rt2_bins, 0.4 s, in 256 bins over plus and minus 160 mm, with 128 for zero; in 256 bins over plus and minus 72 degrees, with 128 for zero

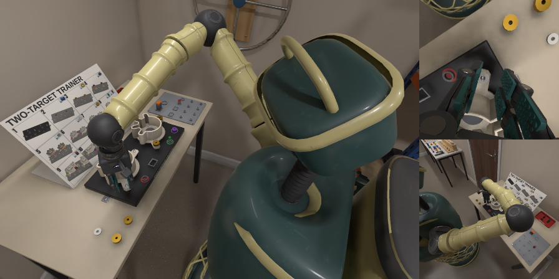R 512 84 98, 0 0 -100, 56 83 0, 30. Base. Camera 101 324 737, 31 -64 -70, -85 -51 9

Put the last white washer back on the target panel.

0 122 164 126 128 128 107 186 128 128 128
